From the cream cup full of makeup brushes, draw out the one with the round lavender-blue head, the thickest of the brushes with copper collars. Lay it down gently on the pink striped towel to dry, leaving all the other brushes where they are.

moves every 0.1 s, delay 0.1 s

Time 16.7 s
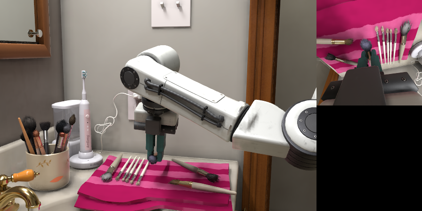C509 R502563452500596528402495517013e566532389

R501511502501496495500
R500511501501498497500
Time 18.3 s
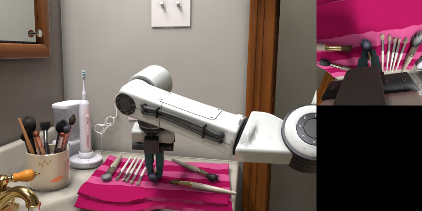C509 R502573453504595530401500513013e567535391

R501502500
R501502500
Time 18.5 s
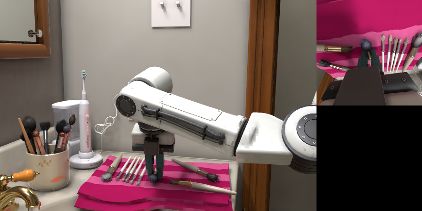C509 R502574453504595530401500513013e568535391

hold
hold
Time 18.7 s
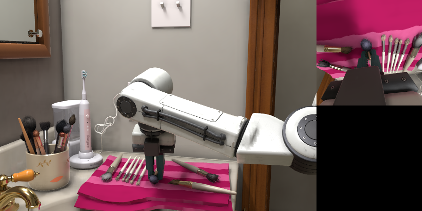C509 R502574453504595530401500513013e568535391

R500500499
R500501499
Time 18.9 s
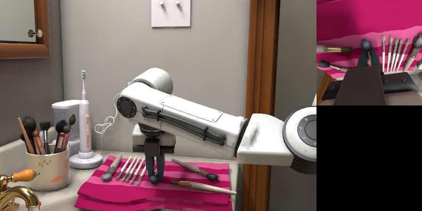C509 R502574453504595530401500513013e568535391

hold
R500501500
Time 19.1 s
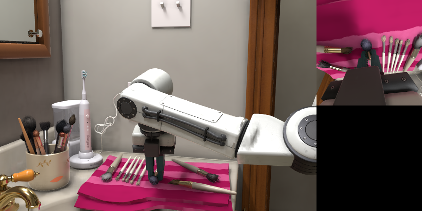C509 R502575453504595530401500513013e568536391

R499502500
hold
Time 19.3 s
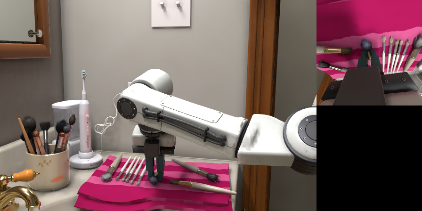C509 R502575453504595530401500513013e568536391

hold
R501501500
